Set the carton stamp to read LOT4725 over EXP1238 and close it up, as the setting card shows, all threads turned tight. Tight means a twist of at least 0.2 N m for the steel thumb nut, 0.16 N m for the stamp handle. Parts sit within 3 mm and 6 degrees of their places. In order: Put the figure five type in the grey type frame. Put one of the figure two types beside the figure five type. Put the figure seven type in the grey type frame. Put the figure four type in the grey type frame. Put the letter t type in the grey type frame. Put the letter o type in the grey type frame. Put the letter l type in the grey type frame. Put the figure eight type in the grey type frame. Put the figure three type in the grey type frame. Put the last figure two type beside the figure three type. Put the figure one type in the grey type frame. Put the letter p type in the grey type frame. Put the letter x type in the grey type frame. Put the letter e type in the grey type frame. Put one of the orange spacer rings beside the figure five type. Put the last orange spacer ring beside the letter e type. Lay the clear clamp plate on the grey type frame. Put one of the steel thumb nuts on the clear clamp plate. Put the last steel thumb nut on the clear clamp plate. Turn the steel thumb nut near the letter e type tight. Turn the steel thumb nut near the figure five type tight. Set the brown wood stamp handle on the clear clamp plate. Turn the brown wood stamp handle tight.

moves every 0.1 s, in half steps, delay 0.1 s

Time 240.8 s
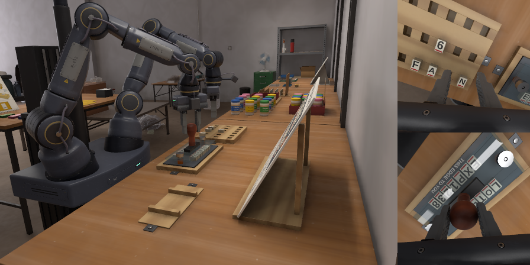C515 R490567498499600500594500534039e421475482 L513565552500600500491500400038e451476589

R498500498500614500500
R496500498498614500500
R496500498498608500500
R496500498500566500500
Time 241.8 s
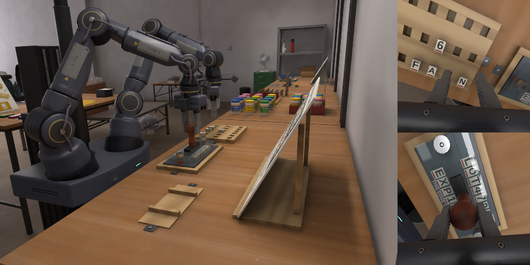C515 R490567498500600500578500438038e418477495 L513565552500600500491500400038e451476590

hold
R496498498500502500500
hold
R498496500
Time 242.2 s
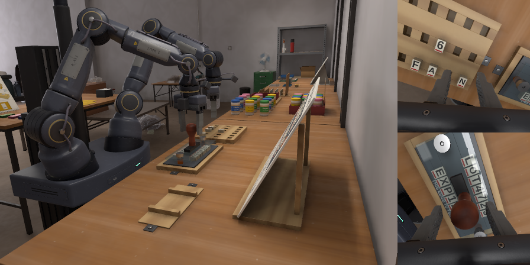C515 R490567498500600500578500437065e418477495 L513565552500600500491500400038e451476590

R498476500
R498450498
R496432494
R495426490
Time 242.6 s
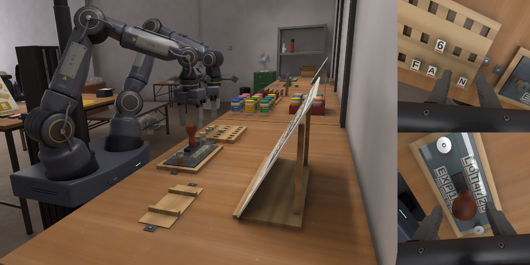C515 R490560497500600500578500437065e416476494 L513565552500600500491500400038e451476590

R490434477500494500500
R485450461500488500500
R479468440500480500500
R473482422500472500500
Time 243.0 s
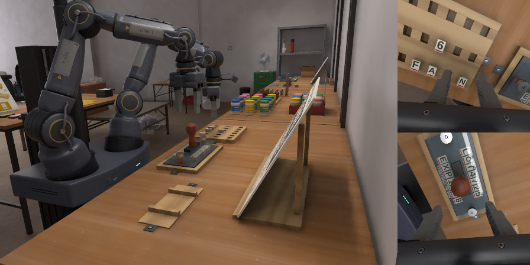C515 R488547491500600500582500442065e412472488 L513565552500600500491500400038e451476590

R471490414500468500500
R471492416500470500500
R476494432500476500500
R482494453500482500500
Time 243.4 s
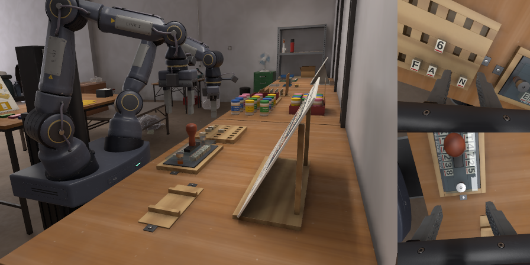C515 R482545473500600501592500462065e406468475 L513565552500600500491500400038e451476590

R490496475
hold
R498500500498500500500
hold
